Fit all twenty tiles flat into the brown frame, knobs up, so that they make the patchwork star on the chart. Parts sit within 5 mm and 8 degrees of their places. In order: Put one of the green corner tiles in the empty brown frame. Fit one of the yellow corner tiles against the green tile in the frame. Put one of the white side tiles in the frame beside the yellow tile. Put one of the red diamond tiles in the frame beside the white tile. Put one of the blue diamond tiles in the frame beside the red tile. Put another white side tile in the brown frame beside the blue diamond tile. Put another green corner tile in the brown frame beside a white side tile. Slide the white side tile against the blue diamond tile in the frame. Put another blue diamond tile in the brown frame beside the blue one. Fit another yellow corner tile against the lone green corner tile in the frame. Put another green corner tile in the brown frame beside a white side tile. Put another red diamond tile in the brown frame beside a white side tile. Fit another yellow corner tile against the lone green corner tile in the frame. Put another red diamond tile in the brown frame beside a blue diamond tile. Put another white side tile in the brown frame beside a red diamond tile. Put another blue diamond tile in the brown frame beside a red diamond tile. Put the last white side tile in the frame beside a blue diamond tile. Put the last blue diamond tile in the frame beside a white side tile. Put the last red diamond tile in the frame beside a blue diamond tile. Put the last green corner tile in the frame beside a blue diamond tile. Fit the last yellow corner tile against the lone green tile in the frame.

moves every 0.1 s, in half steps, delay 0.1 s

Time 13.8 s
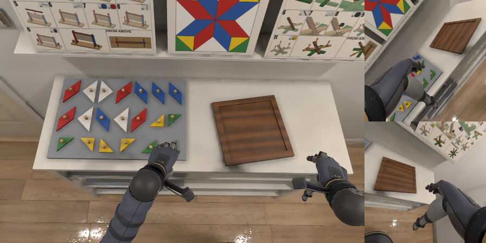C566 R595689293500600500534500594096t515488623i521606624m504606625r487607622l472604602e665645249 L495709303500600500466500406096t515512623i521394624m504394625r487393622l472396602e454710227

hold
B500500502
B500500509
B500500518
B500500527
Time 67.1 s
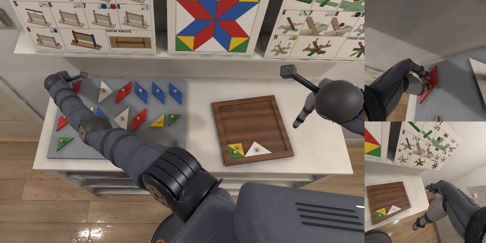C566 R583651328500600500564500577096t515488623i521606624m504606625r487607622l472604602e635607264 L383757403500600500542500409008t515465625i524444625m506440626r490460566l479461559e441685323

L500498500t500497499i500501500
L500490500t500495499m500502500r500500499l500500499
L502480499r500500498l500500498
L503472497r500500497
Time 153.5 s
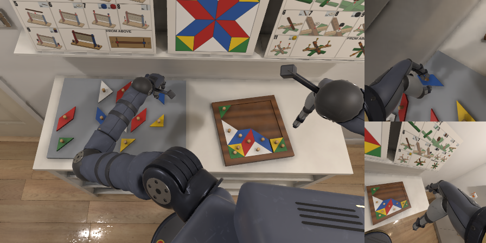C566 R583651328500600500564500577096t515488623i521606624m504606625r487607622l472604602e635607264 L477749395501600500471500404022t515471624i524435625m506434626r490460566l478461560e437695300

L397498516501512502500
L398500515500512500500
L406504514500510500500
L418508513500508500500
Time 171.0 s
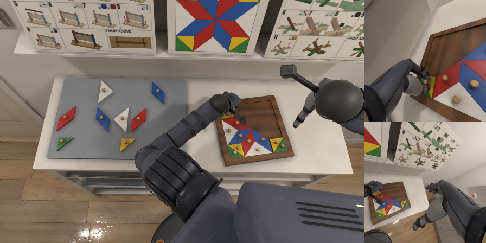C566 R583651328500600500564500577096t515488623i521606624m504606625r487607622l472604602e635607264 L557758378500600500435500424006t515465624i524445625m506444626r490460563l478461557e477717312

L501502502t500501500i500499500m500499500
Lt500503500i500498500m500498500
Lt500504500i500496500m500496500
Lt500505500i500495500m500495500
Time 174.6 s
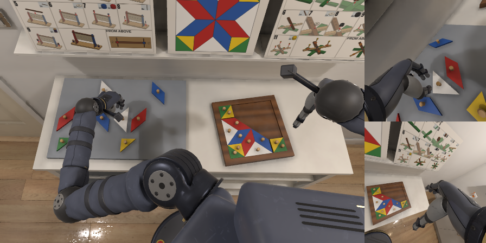C566 R583651328500600500564500577096t515488623i521606624m504606625r487607622l472604602e635607264 L435748372500600500467500406022t515472624i524435625m506435625r490460566l479461559e431690272

L394500489501492502500
L397498489500492503500
L400498492498490501500
L400498495500490500500
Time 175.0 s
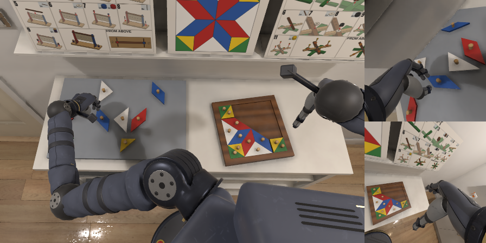C566 R583651328500600500564500577096t515488623i521606624m504606625r487607622l472604602e635607264 L412748370500600500474500404022t515472624i524435625m506435625r490460566l479461559e429688274

L405504498501490502500
L415508500500492503500
L434510497498494501500
L451510495
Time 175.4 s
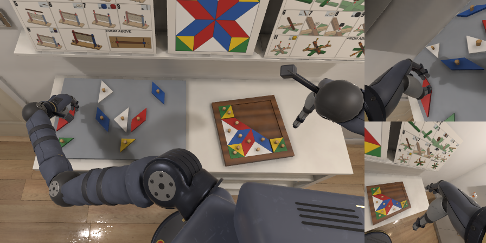C566 R583651328500600500564500577096t515488623i521606624m504606625r487607622l472604602e635607264 L391749369500600500480500402022t515472624i524435625m506435625r490460566l479461559e428686283

L469510495501498502500
L483506496
L493504498
L499502498
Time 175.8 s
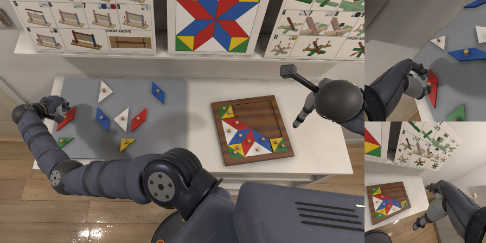C566 R583651328500600500564500577096t515488623i521606624m504606625r487607622l472604602e635607264 L383751368501600500482501402022t515472624i524435625m506435625r490460566l479461559e428685289

L499502498498498501500
L499500498
hold
hold
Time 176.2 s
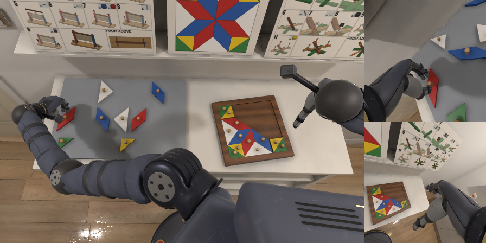C566 R583651328500600500564500577096t515488623i521606624m504606625r487607622l472604602e635607264 L383751368500600500483500401022t515472624i524435625m506435625r490460566l479461559e428685289

L499512498
L497526497t500498500i500503500m500504500
L499528498t500497500i500504500
L500522500t500497501i500504500m500504500
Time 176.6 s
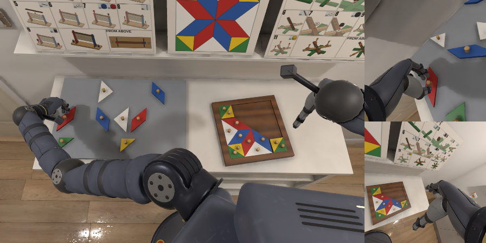C566 R583651328500600500564500577096t515488623i521606624m504606625r487607622l472604602e635607264 L382754368500600500483500401021t515471624i524436625m506435625r490460566l479461559e428686291

L500510500t500497501i500504500m500505500
Lt500497500i500504500
L500498500t500495500i500504500m500505500
Lt500495500i500505500m500505500
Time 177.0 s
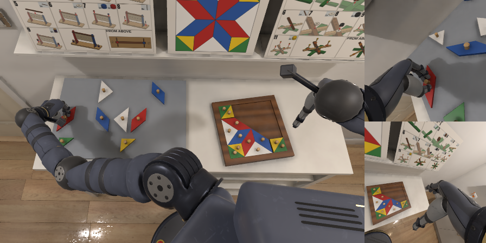C566 R583651328500600500564500577096t515488623i521606624m504606625r487607622l472604602e635607264 L382757368500600500483500401011t515468624i524441625m506441625r490460566l479461559e429687293

Li500505500m500505500
Lt500499500i499502500m500501500
Lt500496499m500501499r500500499l500500499
L500492500i499500499r500500498l500500498
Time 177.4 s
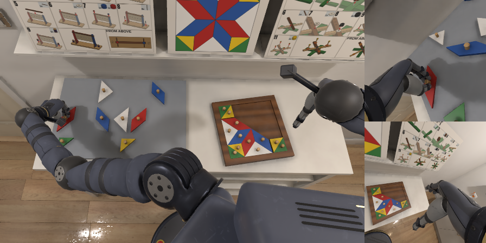C566 R583651328500600500564500577096t515488623i521606624m504606625r487607622l472604602e635607264 L382757368500600500483500401006t515466625i524445626m506445626r490460566l479461559e429687293

L500482500r500500497
L503470500
L506466500500502500500
L520470498500504500500
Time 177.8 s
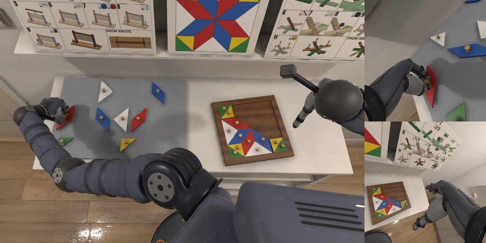C566 R583651328500600500564500577096t515488623i521606624m504606625r487607622l472604602e635607264 L382753368500600500483500401007t515465625i524443625m506444626r490460563l479461557e428686290

L540478497500508500500
L563488495502512499500
L580498497500516497500e506508455
L592500499499518498500
